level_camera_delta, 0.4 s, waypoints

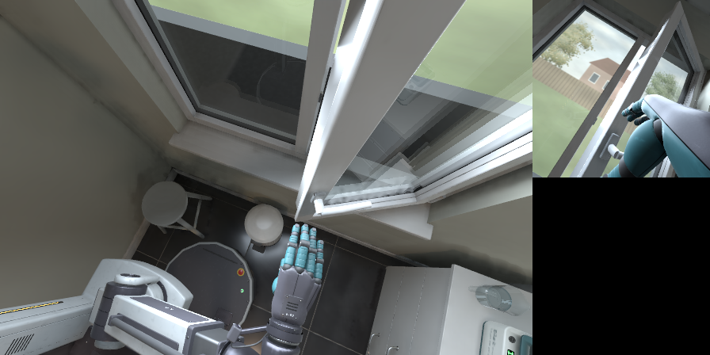R 25 546 29, 12 61 78, 26 -78 57, 93, tips 15 -10 122, 21 104 119, 4 105 123, -13 105 119, -28 102 98. Camera 1965, -5 95 32, 100 5 0

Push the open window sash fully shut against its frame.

R574538499501500485500t500500500i500500500m500500500r500500500l500500500
